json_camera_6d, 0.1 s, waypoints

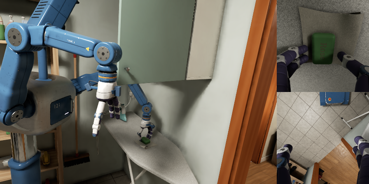R -110 105 645, -7 96 26, 29 -23 93, 126, tips 0 -75 146, 12 74 147, -12 74 147. L 46 338 1388, -7 96 26, -77 11 -63, 61, tips 0 40 145, 12 -39 146, -12 -39 146. Camera 1601, 7 -96 -26
{"right": {"position": [-0.110, 0.105, 0.645], "rotation": [-0.956, -0.139, 0.260, 0.287, -0.230, 0.930], "gripper": 0.126, "thumb": [0.000, -0.075, 0.146], "index": [0.012, 0.074, 0.147], "middle": [-0.012, 0.074, 0.147]}, "left": {"position": [0.046, 0.338, 1.388], "rotation": [0.630, 0.245, -0.737, -0.773, 0.108, -0.625], "gripper": 0.061, "thumb": [0.000, 0.040, 0.145], "index": [0.012, -0.039, 0.146], "middle": [-0.012, -0.039, 0.146]}}

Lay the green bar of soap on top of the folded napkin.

{"right": {"position": [-0.109, 0.106, 0.644], "rotation": [-0.956, -0.138, 0.260, 0.287, -0.230, 0.930], "gripper": 0.126, "thumb": [0.000, -0.075, 0.146], "index": [0.012, 0.074, 0.147], "middle": [-0.012, 0.074, 0.147]}, "left": {"position": [0.047, 0.348, 1.390], "rotation": [0.629, 0.248, -0.736, -0.774, 0.109, -0.624], "gripper": 0.060, "thumb": [0.000, 0.038, 0.145], "index": [0.012, -0.037, 0.147], "middle": [-0.012, -0.037, 0.147]}}
